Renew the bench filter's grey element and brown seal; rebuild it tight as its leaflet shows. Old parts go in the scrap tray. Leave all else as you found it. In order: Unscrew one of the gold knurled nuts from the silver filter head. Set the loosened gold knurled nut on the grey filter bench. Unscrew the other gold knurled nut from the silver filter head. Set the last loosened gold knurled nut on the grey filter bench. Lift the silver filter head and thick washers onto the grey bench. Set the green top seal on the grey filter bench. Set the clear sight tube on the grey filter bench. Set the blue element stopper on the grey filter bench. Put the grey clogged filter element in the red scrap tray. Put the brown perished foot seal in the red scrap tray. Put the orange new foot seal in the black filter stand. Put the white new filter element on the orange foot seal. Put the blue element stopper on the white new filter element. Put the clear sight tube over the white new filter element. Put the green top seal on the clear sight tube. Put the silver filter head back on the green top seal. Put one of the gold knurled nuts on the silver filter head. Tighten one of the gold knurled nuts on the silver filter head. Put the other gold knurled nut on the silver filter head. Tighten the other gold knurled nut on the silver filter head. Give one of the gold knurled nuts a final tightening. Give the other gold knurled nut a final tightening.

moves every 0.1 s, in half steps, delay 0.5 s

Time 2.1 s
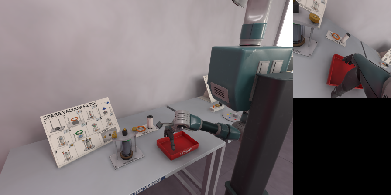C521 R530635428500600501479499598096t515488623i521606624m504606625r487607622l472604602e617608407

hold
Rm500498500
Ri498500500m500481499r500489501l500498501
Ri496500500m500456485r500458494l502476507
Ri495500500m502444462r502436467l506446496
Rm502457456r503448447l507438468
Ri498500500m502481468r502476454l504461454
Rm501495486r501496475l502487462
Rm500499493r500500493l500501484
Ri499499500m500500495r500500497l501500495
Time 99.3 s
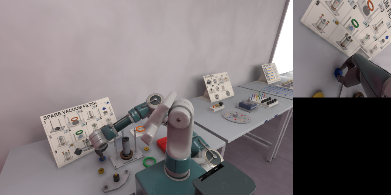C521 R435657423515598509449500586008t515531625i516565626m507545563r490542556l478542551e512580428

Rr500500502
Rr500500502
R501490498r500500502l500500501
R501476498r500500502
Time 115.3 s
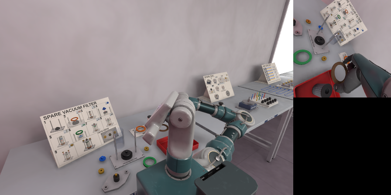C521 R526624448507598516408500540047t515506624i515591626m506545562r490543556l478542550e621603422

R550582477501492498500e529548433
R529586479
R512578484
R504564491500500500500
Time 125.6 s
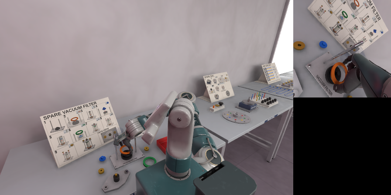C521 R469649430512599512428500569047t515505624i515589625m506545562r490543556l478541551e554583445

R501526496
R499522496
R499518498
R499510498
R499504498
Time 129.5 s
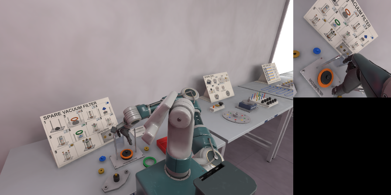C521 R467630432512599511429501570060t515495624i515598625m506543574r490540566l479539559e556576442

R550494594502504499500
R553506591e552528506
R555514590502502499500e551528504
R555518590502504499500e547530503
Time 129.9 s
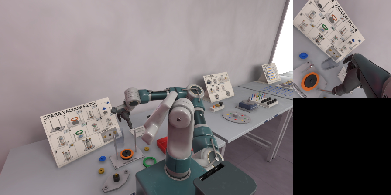C521 R469612444513599512430501571060t515495624i515598625m506543574r490540566l479539560e561572439

R554522588e541536505
R554526586e538534504
R554530586502502499500e532534503
R553534585e528532502
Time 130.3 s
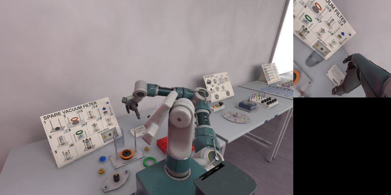C521 R480610464513599511432501573060t515495624i515598625m506543574r490540566l479539560e572578441

R550540579e523530502
R542544567
R531546549
R517540529
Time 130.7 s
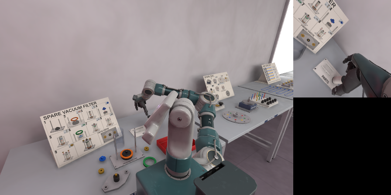C521 R492615484514598511433501574060t515495624i515598625m506543574r490540566l479539560e581584442

R507530509
R499518498
R499508496
R499504496
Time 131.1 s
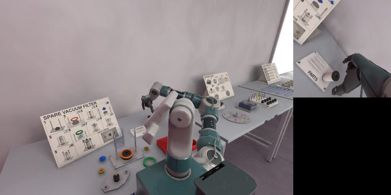C521 R503624501514598511434501575060t515495624i515598625m506543574r490540566l479539560e586590442

hold
hold
hold
hold
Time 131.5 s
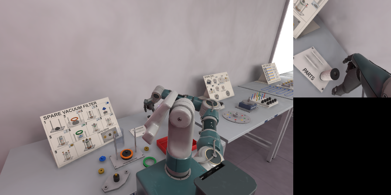C521 R505631505514598511434501575060t515495624i515598625m506543574r490540566l479539560e587594443

hold
R499496496
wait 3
R499512496501502502500t500504500i500495500
R498524494t500504501i500495501
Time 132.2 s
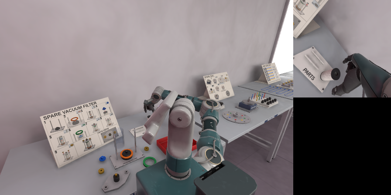C521 R505632505514598511434501575060t515495624i515598625m506543574r490540566l479539560e587594443

R499526496t500509501i501491501m500500498r500500498l500500498
R499520496t500501500i500498500m499500500r499500500l501500500
R499512496t500504500i500495500m500500499r500500499
R499506496t500498499i500503499m500500501r500500501l500500501
Ri500503500
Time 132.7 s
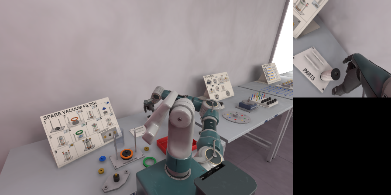C521 R505632505513598511434500575059t515496624i515597625m506543574r490540566l479539560e588594443

hold
hold
hold
hold
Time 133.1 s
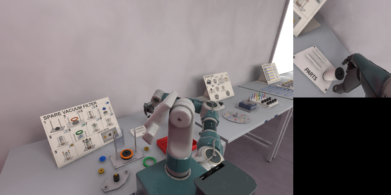C521 R505637505513598511435500576051t515501625i515590626m506543574r490540565l479539559e588596443

Rt500506500i500496500
hold
Rt500506500i500496500
Rt500506500i500496500
Rt500505500i500496500
Rt500505500i500496500
Rt500505500i500496500
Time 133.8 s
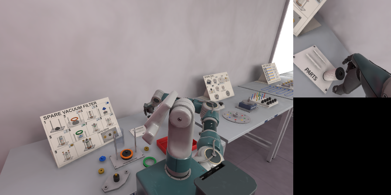C521 R505637505513598511435500576052t515501624i515593626m506544574r490540566l478539560e588597443

Ri500496500
Rt500503500i500496500
Rt500503500i500495500
Rt500503500i500495500
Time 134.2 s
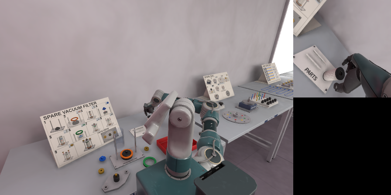C521 R505637505513598511435500576041t515509624i515587626m506544574r490540566l478539560e588597443

Rt500503500i500495500
Rt500503500i500495500
Rt500504500i500495500
Ri500494500
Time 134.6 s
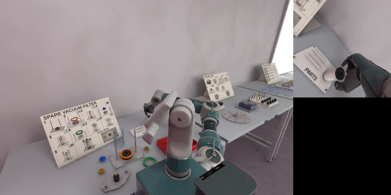C521 R505637505513598511435500576034t515513624i515582626m506544574r490540566l478539560e588597443

Rt500504500i500494500
Rt500504500i500494500
Rt500503500i500496499
Rt500509499i501491498m500500498r500500498l501501498
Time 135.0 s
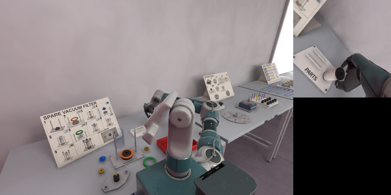C521 R505637505513598511435500576028t515517624i515576626m506544574r490540566l478539560e588597443

Rt501514497i502486496m500500497r500500497
R499490496t501515497m500500497l501501497
R499476496t501516497i502485497m500500497r500500497
R493466483m500500497r500500497l500500498
